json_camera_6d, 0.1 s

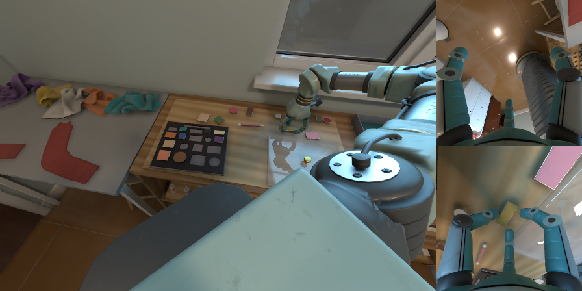R 313 -79 749, 0 58 82, -17 80 -57, 43, tips 0 -30 147, 25 15 147, -25 15 147. L -648 167 195, 0 59 81, 20 -79 57, 142, tips 0 82 147, 71 -41 147, -71 -41 147. Base. Head -34 54. Camera 600, 0 -58 -81
{"right": {"position": [0.313, -0.079, 0.749], "rotation": [0.985, 0.139, -0.098, -0.170, 0.804, -0.570], "gripper": 0.043, "thumb": [0.000, -0.030, 0.147], "index": [0.025, 0.015, 0.147], "middle": [-0.025, 0.015, 0.147]}, "left": {"position": [-0.648, 0.167, 0.195], "rotation": [-0.979, -0.162, 0.120, 0.202, -0.794, 0.573], "gripper": 0.142, "thumb": [0.000, 0.082, 0.147], "index": [0.071, -0.041, 0.147], "middle": [-0.071, -0.041, 0.147]}, "base": [0.000, 0.000, 0.000], "head": [-0.589, 0.947]}

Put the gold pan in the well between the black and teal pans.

{"right": {"position": [0.312, -0.073, 0.756], "rotation": [0.986, 0.139, -0.097, -0.169, 0.804, -0.570], "gripper": 0.044, "thumb": [0.000, -0.030, 0.147], "index": [0.026, 0.015, 0.147], "middle": [-0.026, 0.015, 0.147]}, "left": {"position": [-0.648, 0.167, 0.195], "rotation": [-0.979, -0.162, 0.120, 0.202, -0.795, 0.572], "gripper": 0.142, "thumb": [0.000, 0.082, 0.147], "index": [0.071, -0.041, 0.147], "middle": [-0.071, -0.041, 0.147]}, "base": [0.000, 0.000, 0.000], "head": [-0.589, 0.947]}
